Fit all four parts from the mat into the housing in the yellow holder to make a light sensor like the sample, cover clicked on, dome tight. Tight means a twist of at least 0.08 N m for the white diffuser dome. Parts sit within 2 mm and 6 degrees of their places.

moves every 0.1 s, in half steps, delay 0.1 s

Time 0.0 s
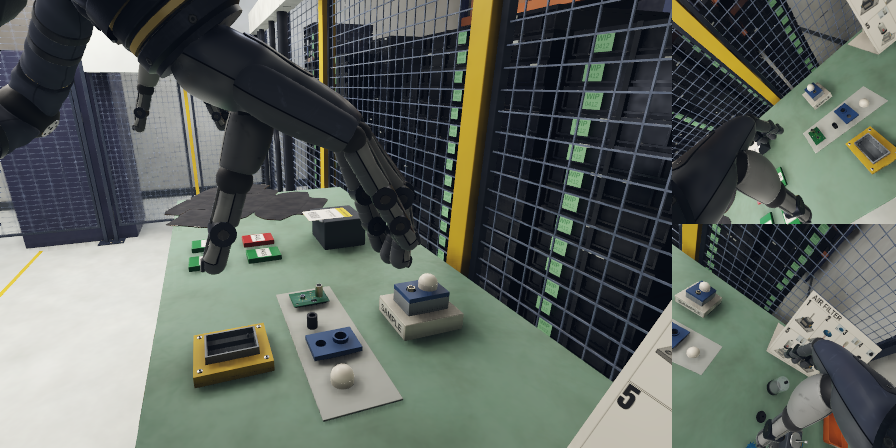C520 R492528312500600500597500524096t515488623i521606624m504606625r487607622l472604602e460515234 L439515403500600500403500476096t515512623i521394624m504394625r487393622l472396602e360512433

hold
Lm500502500
Li498500500m500519499r500511501l500502501
Li496500500m500544485r500542494l502524507
Li495500500m501556462r502564467l506554496
Lm502543456r503553448l507562468
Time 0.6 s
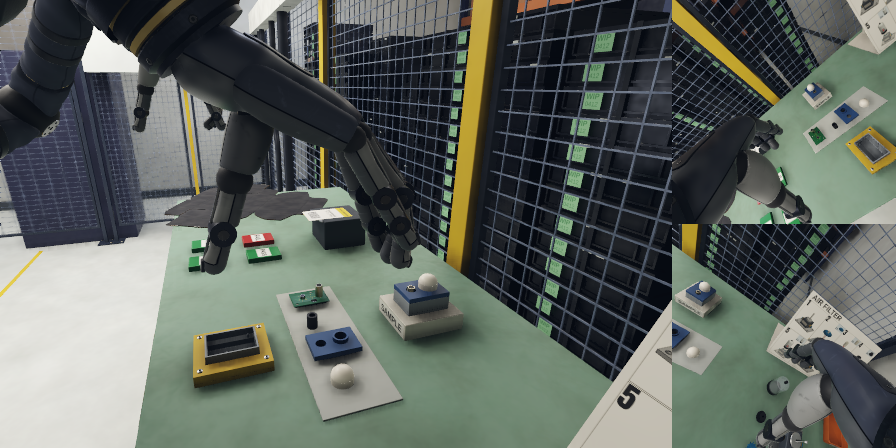C520 R492528312500600500597500524096t515488623i521606624m504606625r487607622l472604602e460515234 L439515403500600500403500476086t515512623i518395624m504426618r487421621l473409608e360512433

Li498500500m502519468r502525453l504539454
Ll501512464
Lm501501494l500500483
Lt500499500i500501500m500500495r500499497l501500495
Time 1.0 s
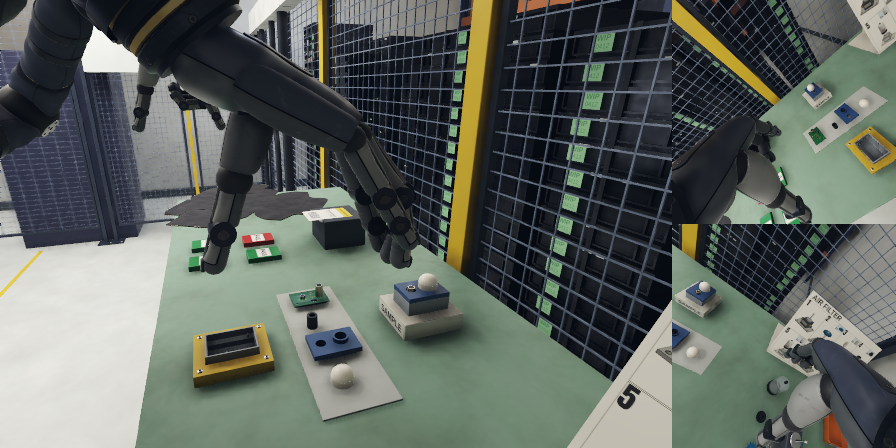C520 R492528312500600500597500524096t515488623i521606624m504606625r487607622l472604602e460515234 L439515403500600500403500476071t515512623i516395624m506456579r490460568l478461564e359512433

L509508502500492500500t500491501i500509501l501500497
L522522505500480500500t500488501i500511501
L541540508500464500500t500485501i500515501
L559556511500448500500t500487500i500514500
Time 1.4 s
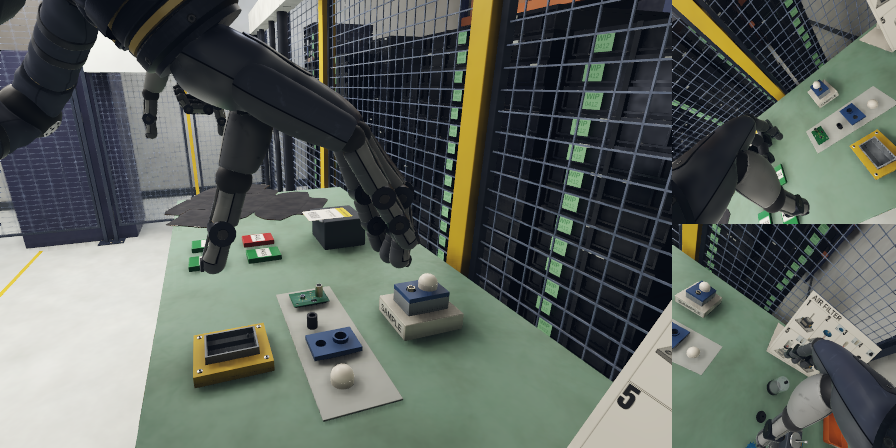C520 R492528312500600500597500524096t515488623i521606624m504606625r487607622l472604602e460515234 L442518404500600500406500465057t515503624i516405625m506456574r490459566l479461560e361512433

L570566513500440500500t499487500i499513500
L574572514500434500500t499486500i499512500
L574572516502432499500t500487500i500512500e578486473
L574572516502432499500t500489500i500512500
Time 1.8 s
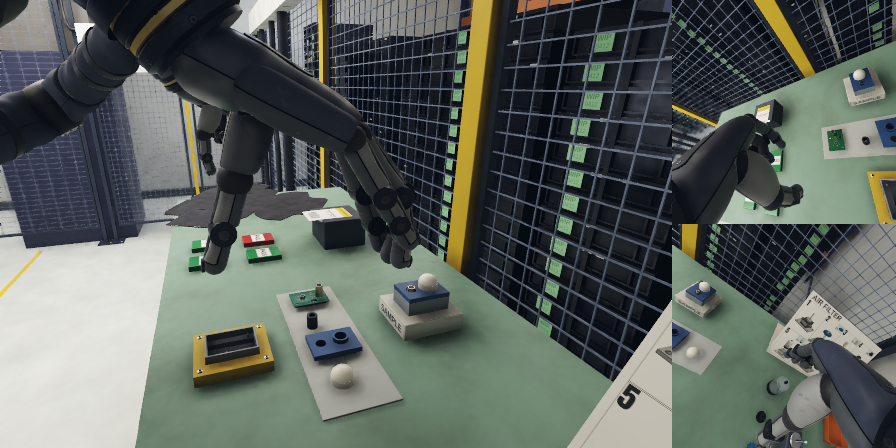C520 R492528312500600500597500524096t515488623i521606624m504606625r487607622l472604602e460515234 L458533407500600499433499426032t514486624i515421625m506456574r490459566l479461560e373511430

L574572516502432499500t500491500i500510500
L574574516502432499500t500492500i500505500
L572574516502432499500t501498500i500504500
L570576515500432500500t501497500i500502500
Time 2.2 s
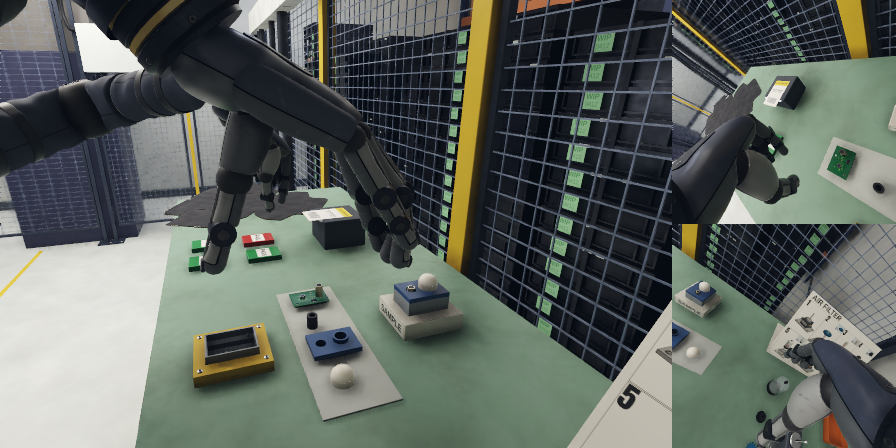C520 R492528312500600500597500524096t515488623i521606624m504606625r487607622l472604602e460515234 L474550411499600500479500402016t515475624i515431625m506456574r490459566l479461560e394511422

L561578511499438498500t501494498i501509498m500500499r500500499l500500499e587528436
L548578508501448498500t500498500i500501500m500500501r500501500
L533576508502466499500t500493499i500507499m500500499r500500499
L522580507t499502501i499496501m500500501r500500501
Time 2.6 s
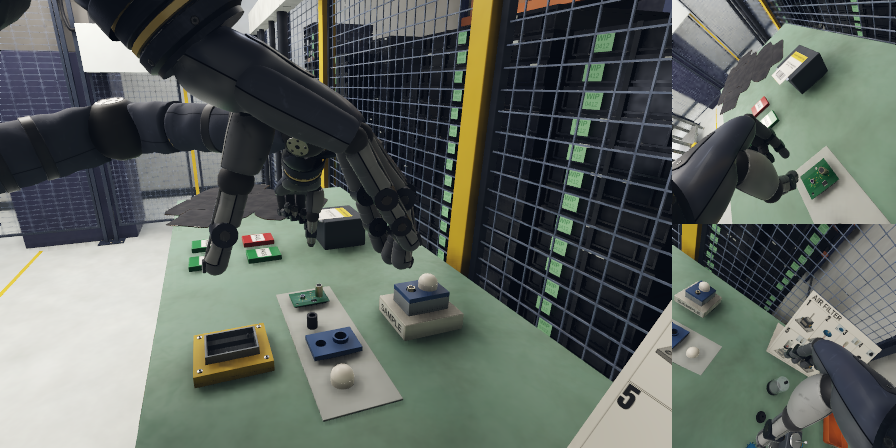C520 R492528312500600500597500524096t515488623i521606624m504606625r487607622l472604602e460515234 L487567413500600500522500402010t516472624i516436625m506457574r490460566l478461559e412518408

L514574505499498498500
L504562501
L500538500
L500514500
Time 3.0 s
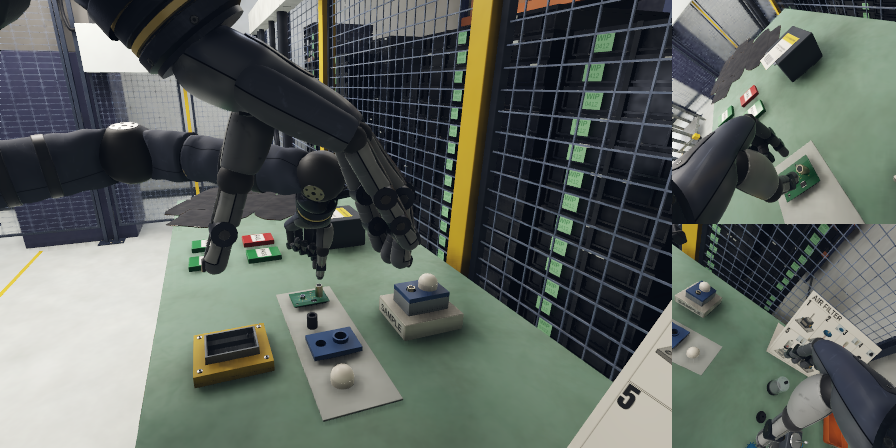C520 R492528312500600500597500524096t515488623i521606624m504606625r487607622l472604602e460515234 L489582414500600500525500403012t515473624i515434625m506456575r490460567l478461559e417527405

hold
hold
L500502500
L500512500
L499524498
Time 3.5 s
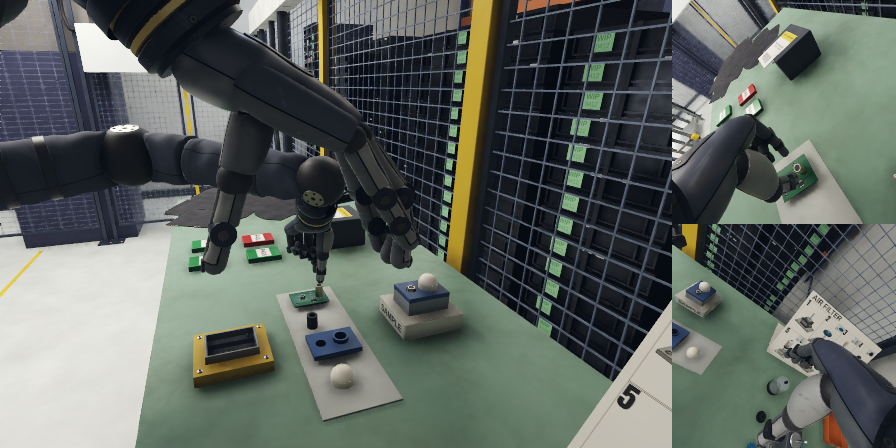C520 R492528312500600500597500524096t515488623i521606624m504606625r487607622l472604602e460515234 L489583414500600500525500403013t515473624i515434625m506456575r490460567l478461559e417528405

L499530498
L499528498e503504497
L500514500e503498497
Le500500500
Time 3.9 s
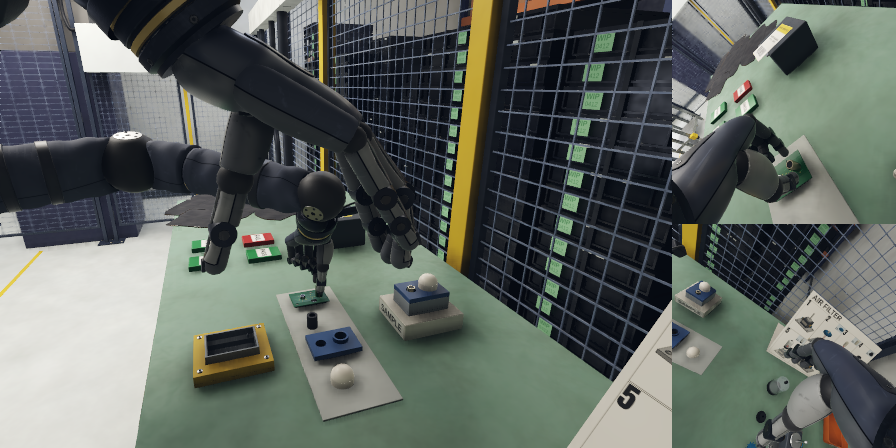C520 R492528312500600500597500524096t515488623i521606624m504606625r487607622l472604602e460515234 L489589414500600500525500403013t515473624i515434625m506456575r490460567l478461559e417530405

hold
hold
Lt500495500i500504500
Lt500494500i500505500
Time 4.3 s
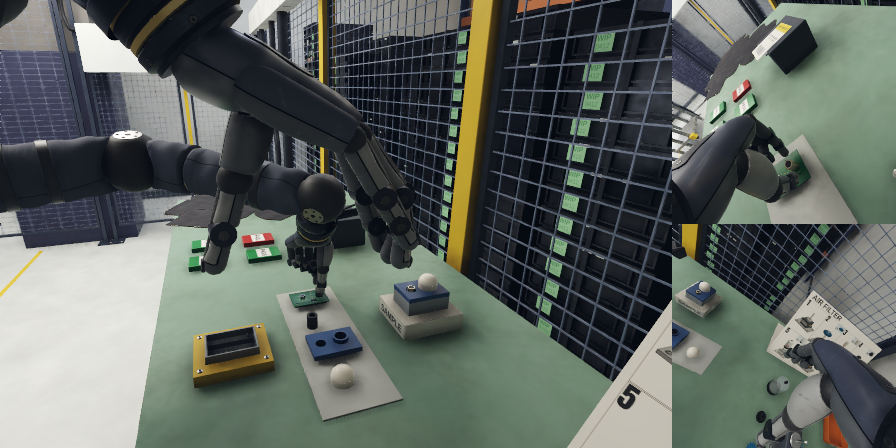C520 R492528312500600500597500524096t515488623i521606624m504606625r487607622l472604602e460515234 L490589414500600500525500403013t515473624i515434625m506456575r490460567l478461559e417530405

Li500505500
Lt500495500i500505500
L500500500t500496500i501505500
Lt500496500i501506500
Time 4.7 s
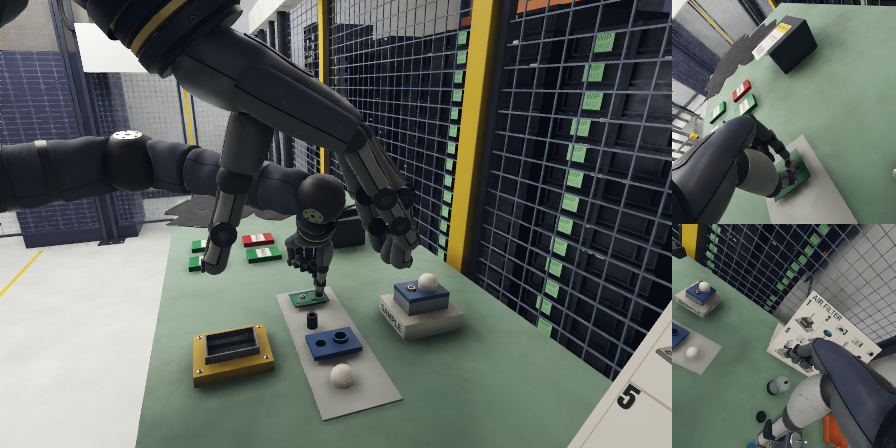C520 R492528312500600500597500524096t515488623i521606624m504606625r487607622l472604602e460515234 L490589414500600500525500403003t515467625i515439626m506456575r490460567l478461559e417530405

Lt500498499i500503499m500500499r500500499
Lt501493497i501507497m500500497r500500497l501500498
L500498500i501507497
L499480498t501491498i501508498m500500497r500500497l501500497
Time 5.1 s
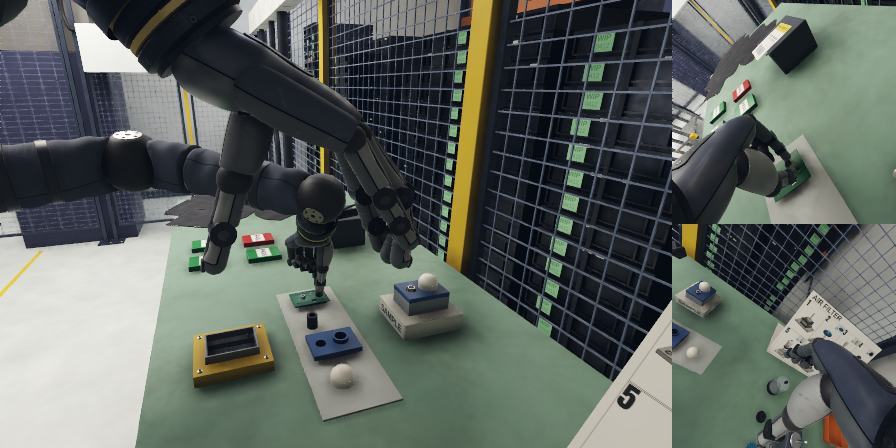C520 R492528312500600500597500524096t515488623i521606624m504606625r487607622l472604602e460515234 L490589414500600500525500403002t515466624i516441625m506456573r490460565l479461558e417530405

L497460497500502500500m500500497r500500497
L491454490500516500500m500500497r500500497l500500498
L483462482500534500500m500500497r500500497l500500498
L479474475500554500500
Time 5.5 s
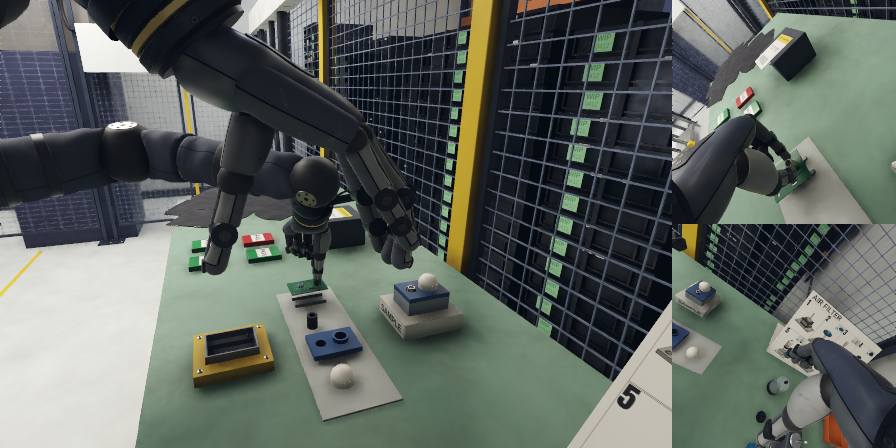C520 R492528312500600500597500524096t515488623i521606624m504606625r487607622l472604602e460515234 L488581412500600500516500401001t515465625i516441626m506456570r490460562l479461556e415527407

L474488472500568500500m500500497r500499497l501499498e443478552
L471496468500576500500
L470498464500578500500
L470498464500578500500m500499497r500499499l500499499
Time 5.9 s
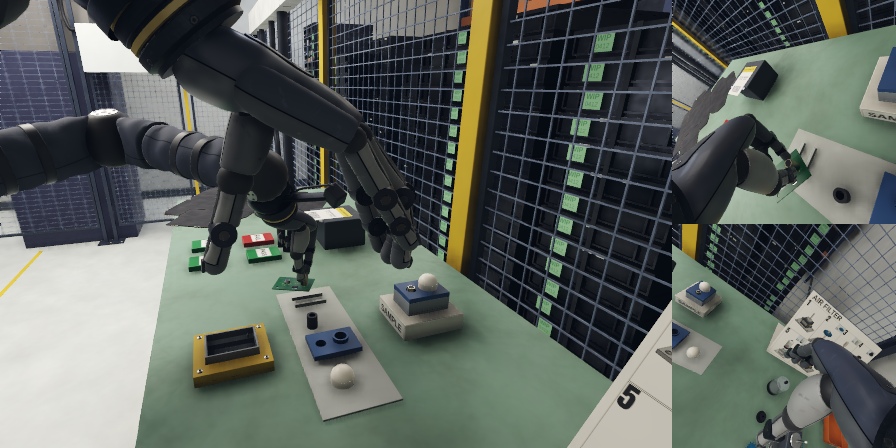C520 R492528312500600500597500524096t515488623i521606624m504606625r487607622l472604602e460515234 L482579406500600500464500407001t515465625i516441626m506456567r490459559l479460553e403523418

L470498464498576501500
L468500463498576501500e437502535
L468500465500578500500e438502531
L468500465498578501500e437510529
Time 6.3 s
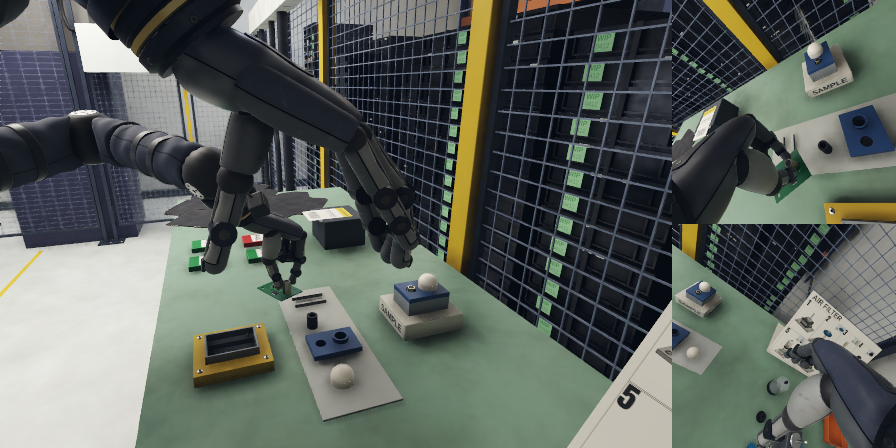C520 R492528312500600500597500524096t515488623i521606624m504606625r487607622l472604602e460515234 L476579398500600501418500443002t515465625i516441626m507455564r490459558l479459553e389523427

L470500464498576501500e446512522
L470500464498576501500e455506516
L470500464498578501500
L470500464498578501500
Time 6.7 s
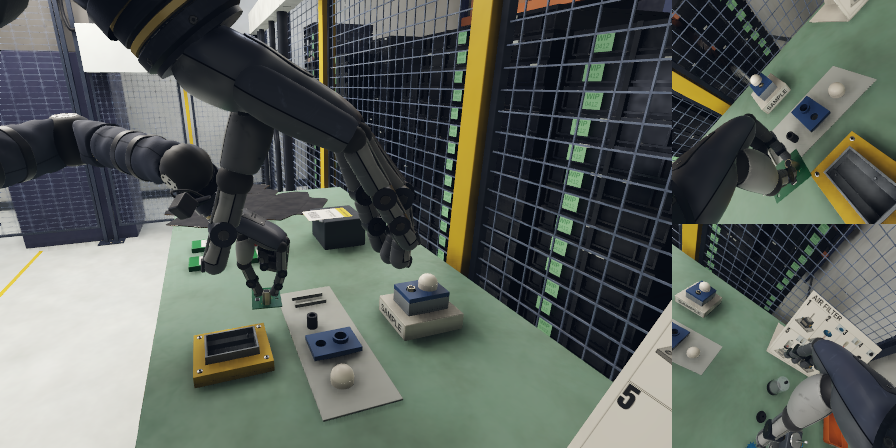C520 R492528312500600500597500524096t515488623i521606624m504606625r487607622l472604602e460515234 L469579389500600501400500500002t515465625i516441626m507455564r490459558l479459553e377525432

L470500464498576501500
L471500466498576501500
L471502466498578501500
L472502464499578502500
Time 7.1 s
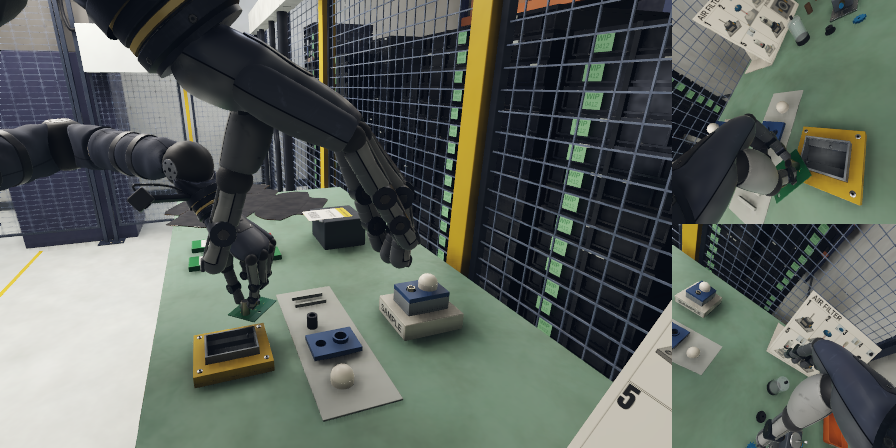C520 R492528312500600500597500524096t515488623i521606624m504606625r487607622l472604602e460515234 L462579382501600501417500556002t515465625i516441626m507455564r490459558l479459553e372527433

L472502466499576502500e525504493
L475504469499574502500
L479504475500568500500
L485512481498546501500
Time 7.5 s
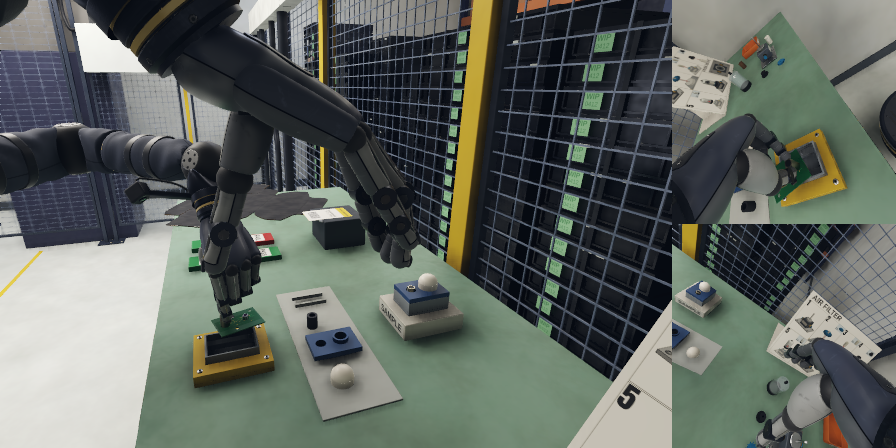C520 R492528312500600500597500524096t515488623i521606624m504606625r487607622l472604602e460515234 L456579374500600500461500592002t515465625i516441626m507455564r490459558l479459553e377529432

L488518487499520502500
L492514492501506502500
L497506495
L499502498
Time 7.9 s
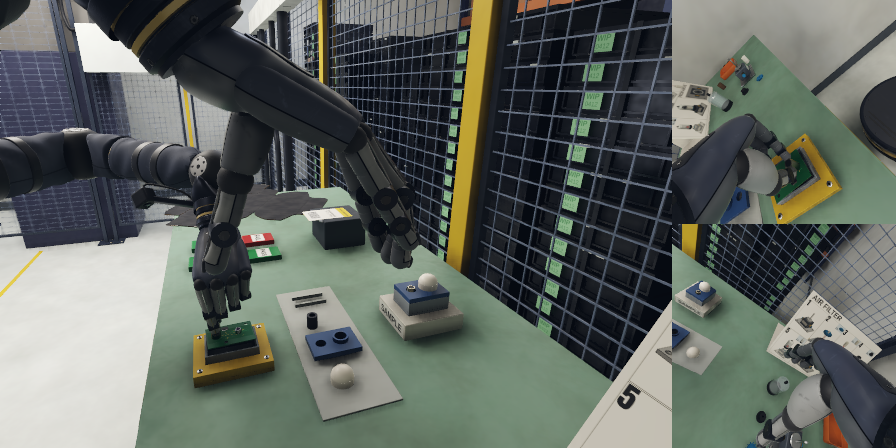C520 R492528312500600500597500524096t515488623i521606624m504606625r487607622l472604602e460515234 L454582372500600500475500597002t515465625i516441626m507455564r490459558l479459553e381531431

hold
hold
L498500501497506497500
L498500501497512497500
L500502500502510501500
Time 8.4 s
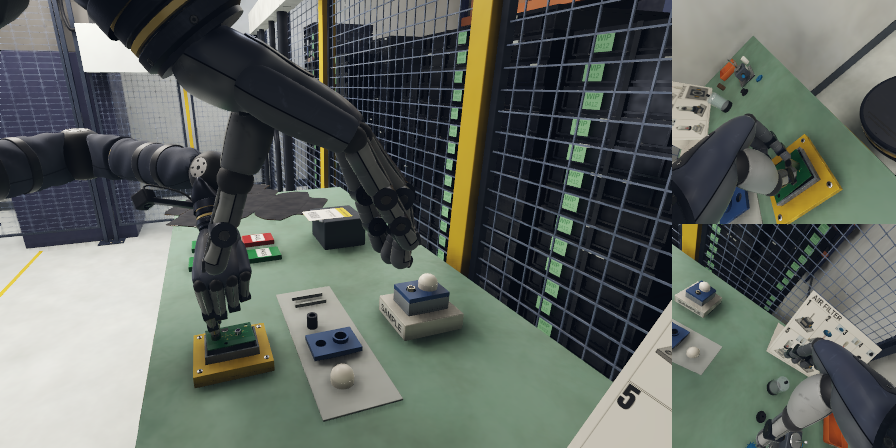C520 R492528312500600500597500524096t515488623i521606624m504606625r487607622l472604602e460515234 L454582372501600499477501597002t515465625i516441626m507455564r490459558l479459553e381532431

L503502497506504509500
L503504497
L502506499
L500506500
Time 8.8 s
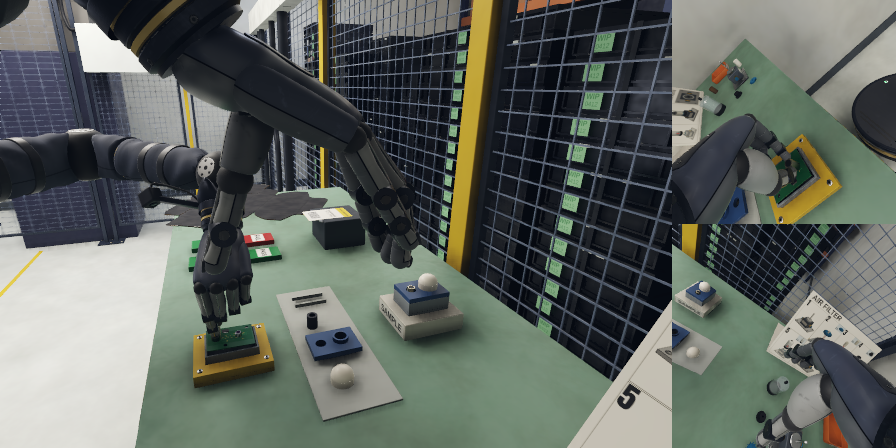C520 R492528312500600500597500524096t515488623i521606624m504606625r487607622l472604602e460515234 L454583371498600501482498598002t515465625i516441626m507455564r490459558l479459553e384531430

L502506499
L500508500497500497500
L496510501496500491500
L496510501496500493500
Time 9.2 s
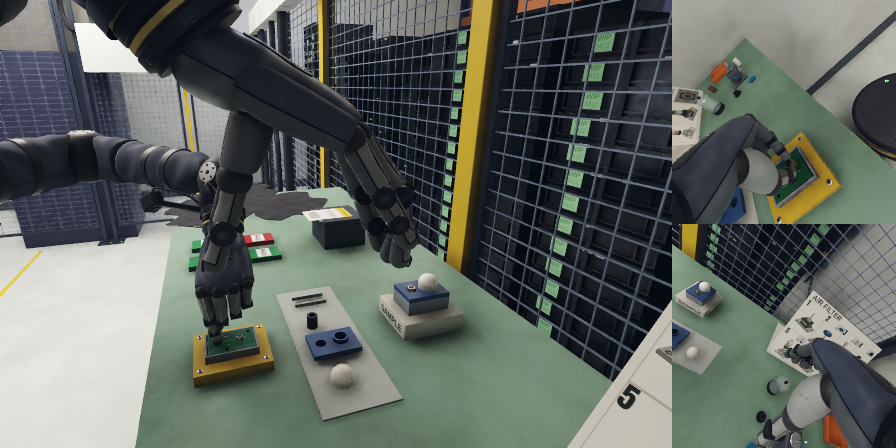C520 R492528312500600500597500524096t515488623i521606624m504606625r487607622l472604602e460515234 L454585372498600501482499598002t515465625i516441626m507455564r490459558l479459553e383532430

L496508501497500497500
L498506501498500499500
L500504500
hold
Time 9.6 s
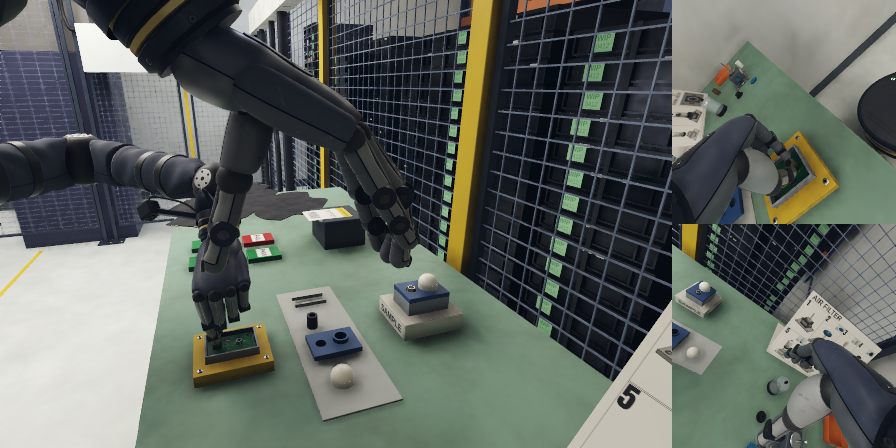C520 R492528312500600500597500524096t515488623i521606624m504606625r487607622l472604602e460515234 L454587372502600498482502598002t515465625i516441626m507455564r490459558l479459553e381534431

hold
L500500500t500495498i501506498r500499499
Lt500498499i500502499
Lt500501500i500499500r500501500
Lt500502500i500498500r500501501
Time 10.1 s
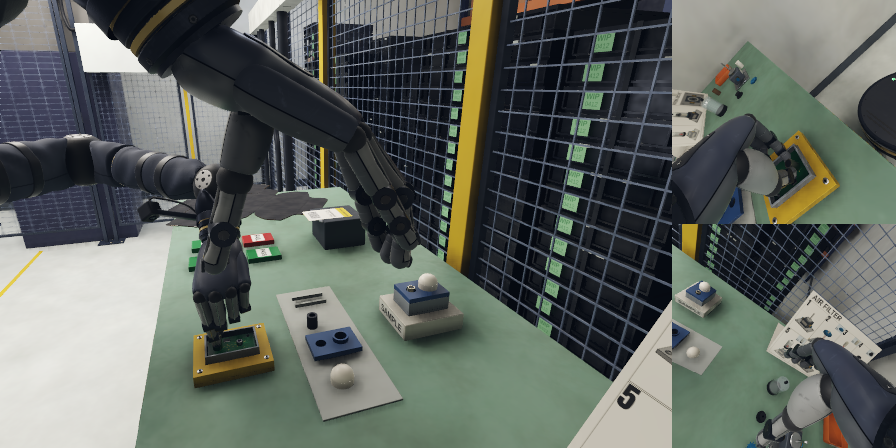C520 R492528312500600500597500524096t515488623i521606624m504606625r487607622l472604602e460515234 L454587372502600498482502598003t515466624i516441626m507455564r490458558l479459552e381534431

L500498500t500503500i499497500
L500492500t500504500i499496500
L500478500501500502500t500506500i499493500m500500502r500500502l500502502
L504466501503498503500i500495500m500503505l501502503e507480496
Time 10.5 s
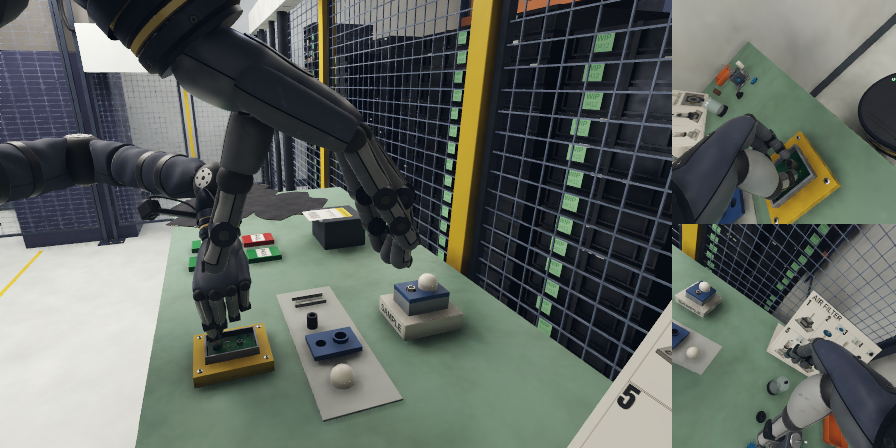C520 R492528312500600500597500524096t515488623i521606624m504606625r487607622l472604602e460515234 L454586372502600498482502598008t515470624i515437626m507455564r490459558l479459553e381534431

L528464513503490503500t500503500m500501504r500501506l500501505e515480494
L553472530502480501500l500500504e524482490
L568488540501474502500m500501504r500500504l500500503
L578500546500470500500r500500502l500500502
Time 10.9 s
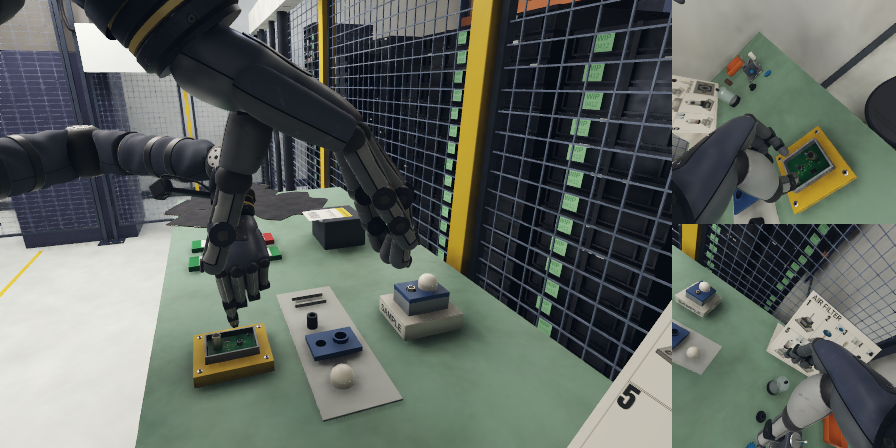C520 R492528312500600500597500524096t515488623i521606624m504606625r487607622l472604602e460515234 L462579376500600500471500596014t515473624i515433626m507456568r491460564l479461558e384530430

L582504547500470500500m500501504
L581504547502470499500l500500501
L573510543502470499500m500499502e536500480
L563516537501472498500e528498482
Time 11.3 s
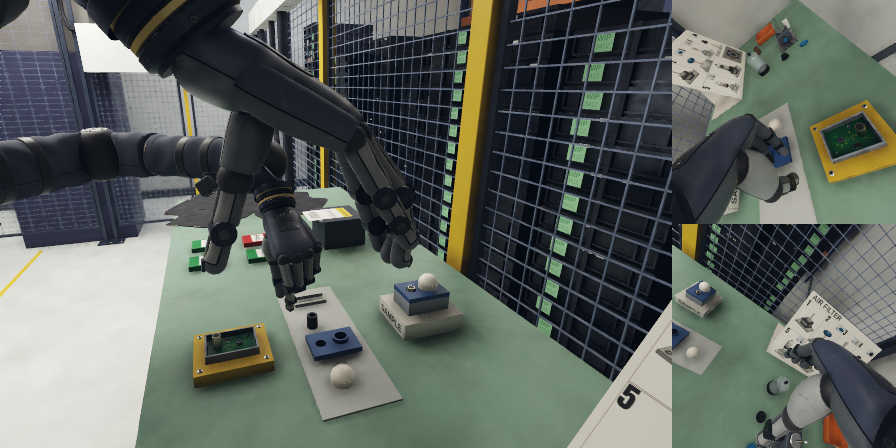C520 R492528312500600500597500524096t515488623i521606624m504606625r487607622l472604602e460515234 L480580387499600500450500587013t515474624i515433626m507458572r491460565l479461559e393531426

L544526526501482498500
L522530515
L510518506
hold
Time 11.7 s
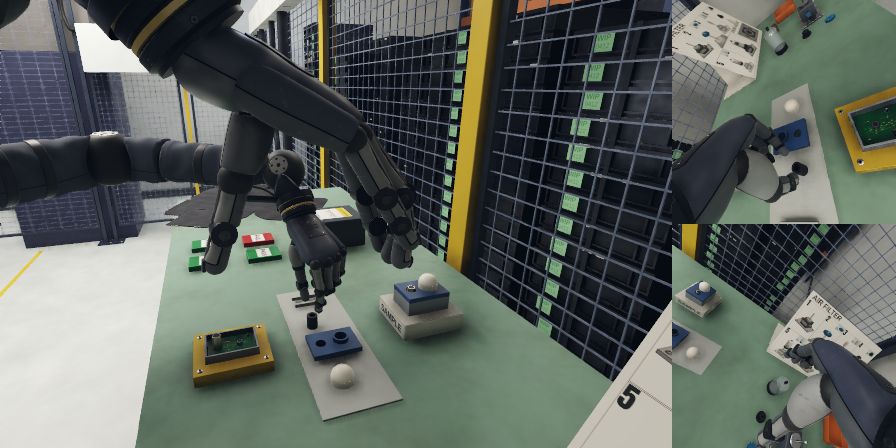C520 R492528312500600500597500524096t515488623i521606624m504606625r487607622l472604602e460515234 L488585392500600500441500581013t515474624i515433626m507457574r491460565l479461559e398532422

hold
hold
L500514500
L500528500
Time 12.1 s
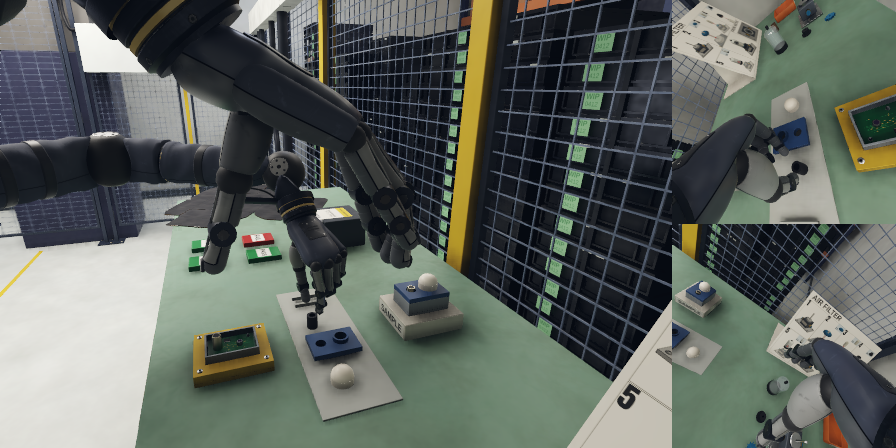C520 R492528312500600500597500524096t515488623i521606624m504606625r487607622l472604602e460515234 L488586392500600500441500581013t515474624i515433626m507457574r491460565l479461559e398532422

L500530500
L498524499
L498514499
hold
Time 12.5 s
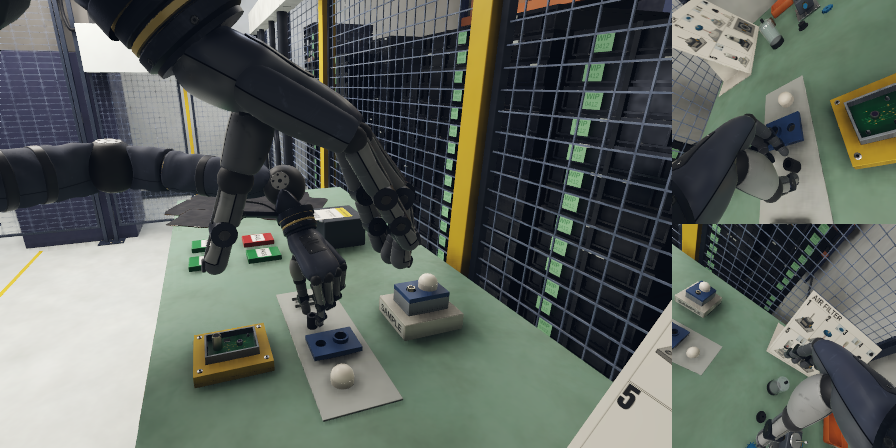C520 R492528312500600500597500524096t515488623i521606624m504606625r487607622l472604602e460515234 L488592392500600500441500581013t515474624i515433626m507457574r491460565l479461559e399535422

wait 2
Lt500494500i500507500
hold
L500500500i500507500
Lt500495500i501508500
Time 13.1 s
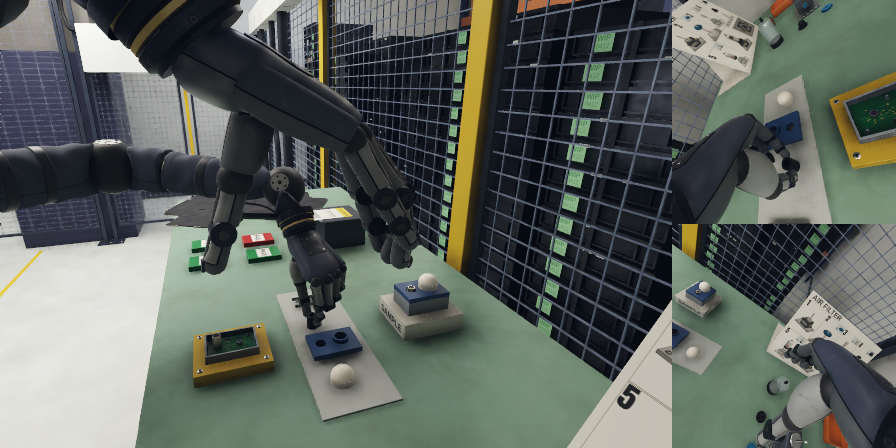C520 R492528312500600500597500524096t515488623i521606624m504606625r487607622l472604602e460515234 L488592392500600500441500581006t515469625i515438626m507457574r491460565l479461559e398535422

Lt500499500i500504499
Lt501494498i501507497m500499499r499500499l500500499
Lt501492497i502508496m500500497r500500497l500500497
Lt501490497i501509497l501500497
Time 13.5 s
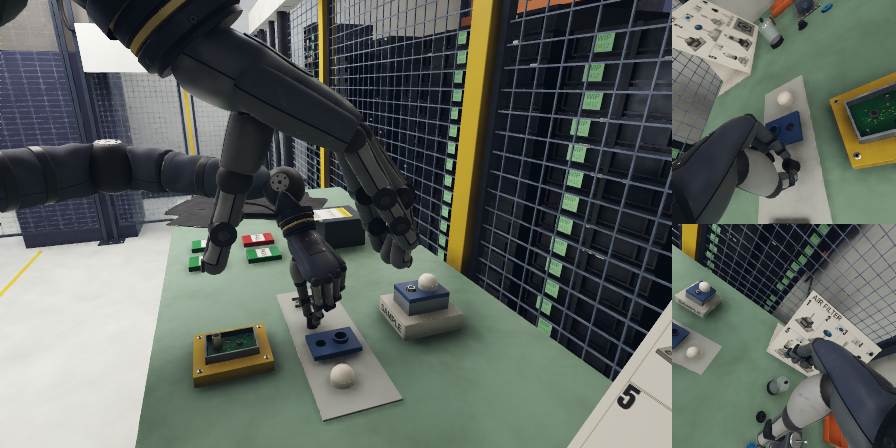C520 R492528312500600500597500524096t515488623i521606624m504606625r487607622l472604602e460515234 L488592392500600500441500581005t515469625i516441626m507456573r490460565l479461559e399535422

L500490500m500500497r500500497
L500472500m500500497r500500497l501499498
L495458495500498500500m500500497l500500498
L482452488500494500500m500500497r500500497l500500498
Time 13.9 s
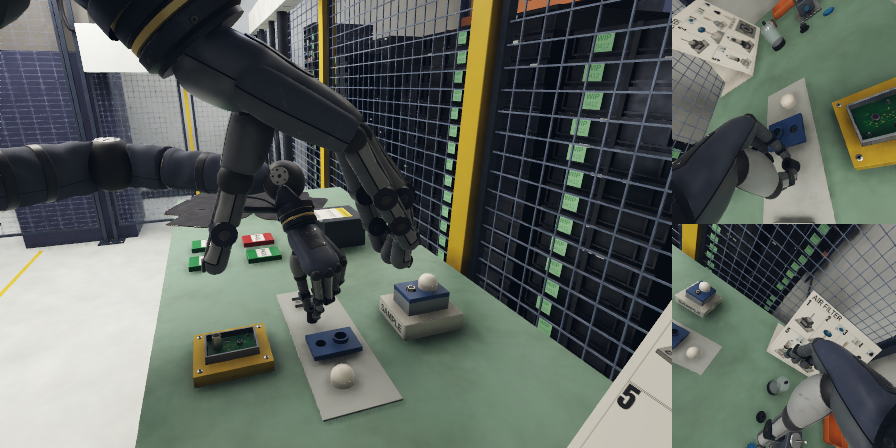C520 R492528312500600500597500524096t515488623i521606624m504606625r487607622l472604602e460515234 L488588392500600500441500581004t515468624i516441626m507456569r490460561l479460556e398534422

L466456480500482500500m500500497r500499498l500500498e460466523
L448474468500468500500
L433488458500460500500m500499498r499499499
L425494451498458501500m500499498r499499499l500499499
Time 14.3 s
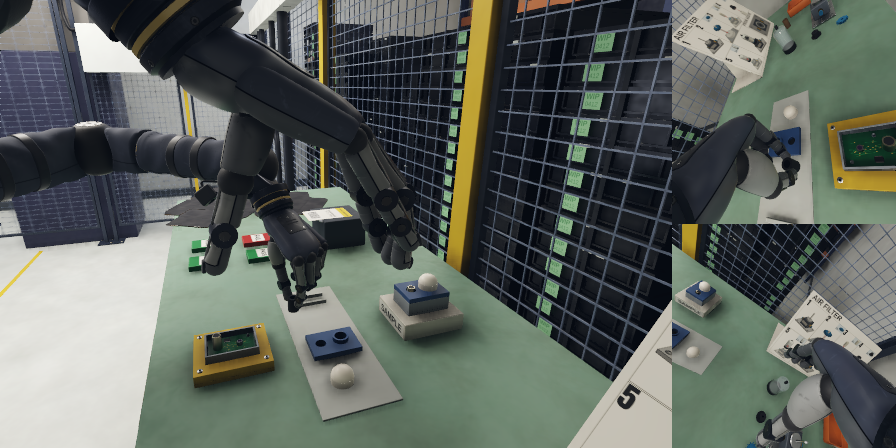C520 R492528312500600500597500524096t515488623i521606624m504606625r487607622l472604602e460515234 L479581386500600501428500569004t515468624i516441626m507456566r490459559l479460553e390528427

L428500453498458501500
L437504458498460501500
L455510468498470501500
L474516480499484502500
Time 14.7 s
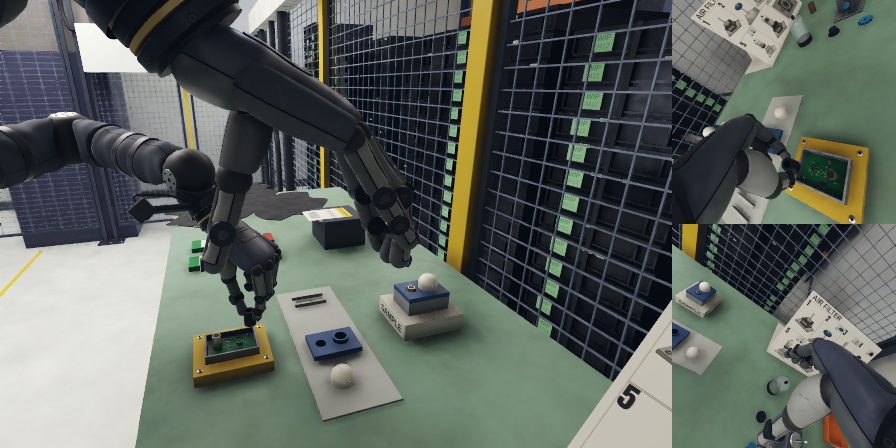C520 R492528312500600500597500524096t515488623i521606624m504606625r487607622l472604602e460515234 L464581376501600500410501544005t515468624i516441626m507455565r490459558l478459553e377524432

L487516489
L493512496
hold
hold
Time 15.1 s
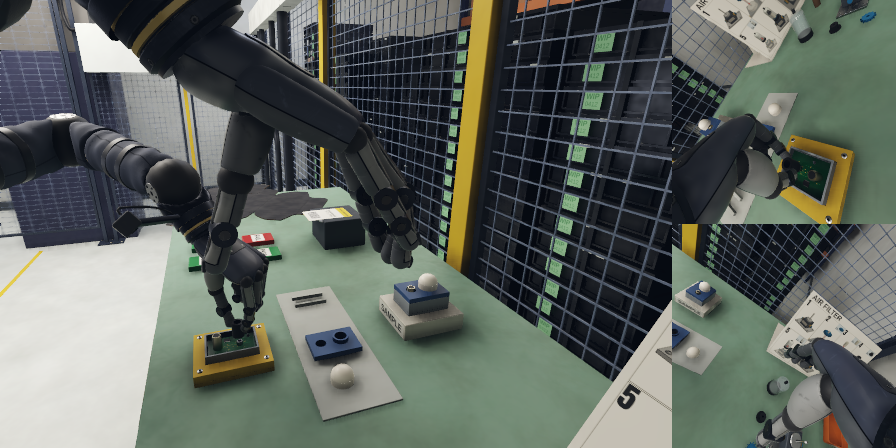C520 R492528312500600500597500524096t515488623i521606624m504606625r487607622l472604602e460515234 L461584374500600500408500540005t515468624i516441626m507455565r490459558l478459553e376525432

hold
hold
L502504499502500499500
L502510499
L499510498
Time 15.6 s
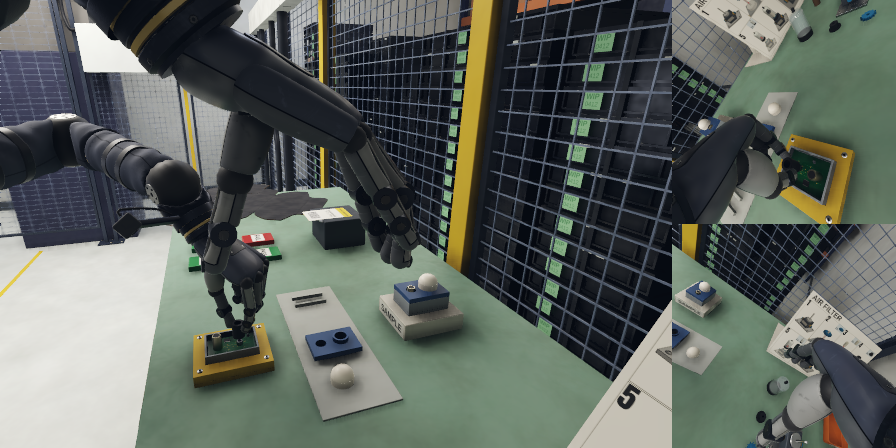C520 R492528312500600500597500524096t515488623i521606624m504606625r487607622l472604602e460515234 L462584374500600500408500540005t515468624i516441626m507455565r490459558l478459553e376525432

L500510500
L500510500
L500508500
L500508500
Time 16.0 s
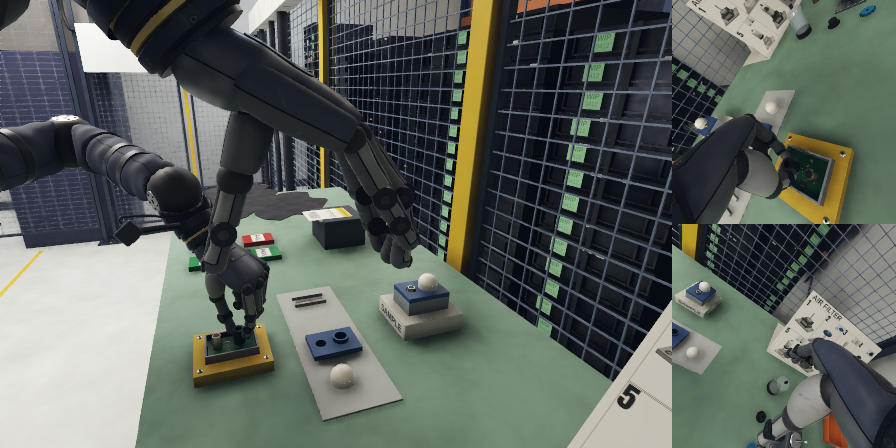C520 R492528312500600500597500524096t515488623i521606624m504606625r487607622l472604602e460515234 L462587374500600500409500540005t515468624i516441626m507455565r490459558l478459553e376526432

L499506498
hold
L500500500
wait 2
Lt501493499i501506499r500499499
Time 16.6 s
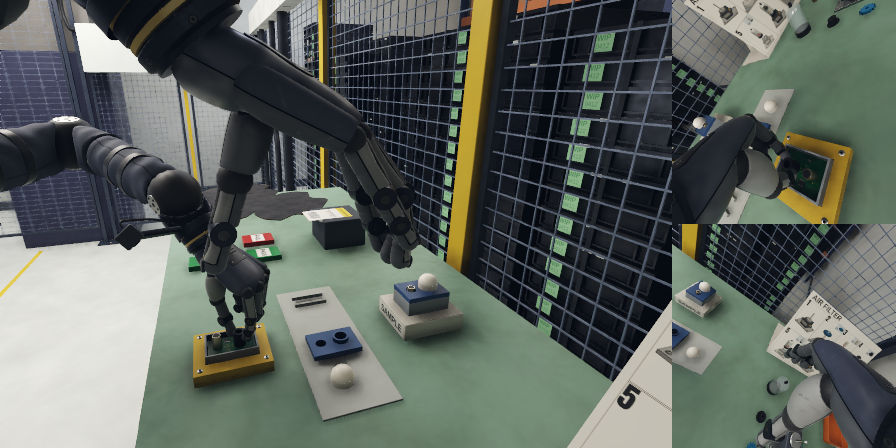C520 R492528312500600500597500524096t515488623i521606624m504606625r487607622l472604602e460515234 L462588374500600500408500540005t515468625i516441626m507455565r490458558l478459553e377526432

Lt500498500i500502500
Lt500501500i500499500r500501500
Lt500502499i500498499r500501501
L500498500t500503499i500497499
L500494500t500504500i499496500
L500478500t500506500i499493500m500499503r500500502l500501502
L504466499500498500500t500503500m499499504l501502503
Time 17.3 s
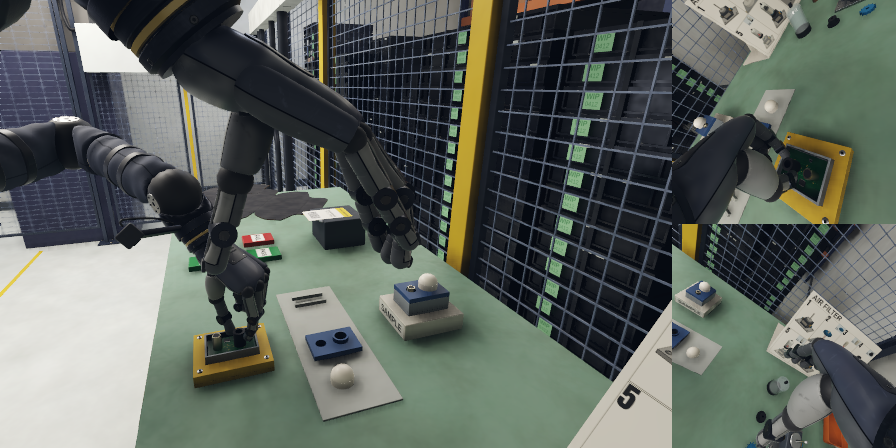C520 R492528312500600500597500524096t515488623i521606624m504606625r487607622l472604602e460515234 L462587374500600500408500540010t515471624i515437625m507455564r490459558l478459553e376526432

L525466502500484500500t500501500m499499505r500501506l500501505
L551470505500470500500i500499500m499502506
L572484508500458500500m500502504r500500504l500500503e557478475
L587498508500448500500m500501504r500500502
